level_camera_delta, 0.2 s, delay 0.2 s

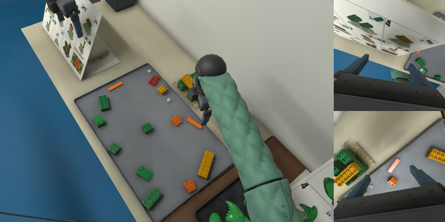R 154 724 472, 1 100 1, 19 0 -98, 109. L -323 597 735, 0 100 0, 70 0 -71, 110. Camera 1594, 4 84 53, 100 -5 0

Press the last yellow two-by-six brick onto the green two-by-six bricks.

R513513399499534501500 L500500500500500500500
